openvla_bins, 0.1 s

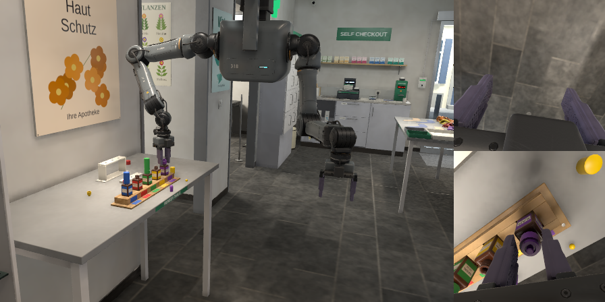R -309 49 1801, -3 97 24, 70 -15 70, 33. L 385 155 1292, -3 97 24, -96 -10 27, 94. Base. Camera 1473, 3 -97 -24

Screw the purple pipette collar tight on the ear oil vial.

128 128 128 130 84 117 90 128 128 128 128 128 128 255 128 128 128
